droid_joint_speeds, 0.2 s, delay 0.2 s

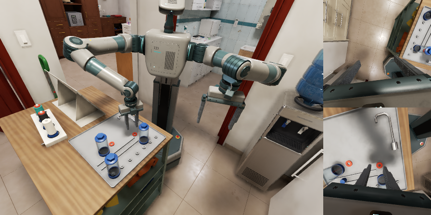R joints 97 24 -118 114 -94 65 45, 514 -85 81, -1 -1 -100, -69 72 0, 45. L joints 94 55 -79 103 -85 104 -131, 587 347 297, 0 0 -100, 0 -100 0, 128. Torso joints 757. Base. Camera 1125 201 727, -79 -15 -60, -24 97 8

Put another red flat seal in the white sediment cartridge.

[-0.05, -0.01, -0.01, -0.03, -0.04, -0.01, 0.00, 0.65, 0.00, 0.00, 0.00, 0.00, 0.00, 0.00, -0.01, 0.00, 0.000, 0.000, 0.000, 0.00]
